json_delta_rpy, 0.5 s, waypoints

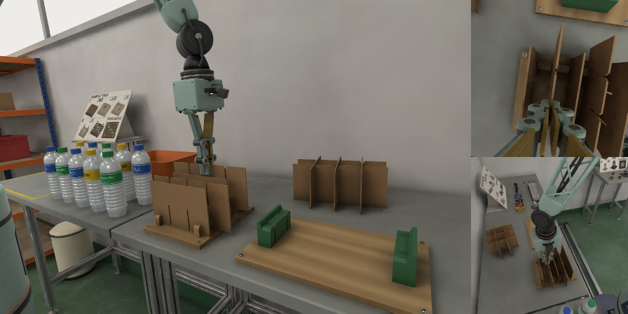R 513 -349 146, 0 0 -100, -100 -1 0, 2. Camera -53 -844 325, 80 56 -20, 56 -83 -7

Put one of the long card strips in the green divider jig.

{"arm": {"position": {"x": 0.0, "y": -9.1, "z": 42.0}, "rotation": {"roll": 0.1, "pitch": 0.2, "yaw": 0.0}, "grip": 0.00}}
